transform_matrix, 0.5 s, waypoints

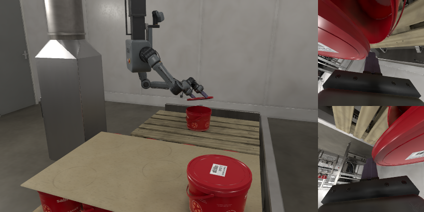R 611 -160 824, 70 -26 -67, 3 94 -33, 0. L 616 105 735, 70 -23 -67, 1 95 -32, 0. Base. Camera -441 -2182 1412, 27 92 -29, 96 -28 0
right matrix: -0.715 0.034 0.698 0.611 -0.211 0.942 -0.262 -0.160 -0.666 -0.335 -0.666 0.824; gripper: 0.000
left matrix: -0.711 0.009 0.703 0.616 -0.216 0.949 -0.230 0.105 -0.669 -0.315 -0.673 0.735; gripper: 0.000
base: 0.000 0.000 0.000

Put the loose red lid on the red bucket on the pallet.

right matrix: -0.712 0.023 0.702 0.609 -0.214 0.945 -0.248 -0.157 -0.669 -0.326 -0.668 0.824
left matrix: -0.712 0.016 0.702 0.616 -0.217 0.946 -0.242 0.098 -0.668 -0.324 -0.670 0.737
base: -0.004 0.009 0.028
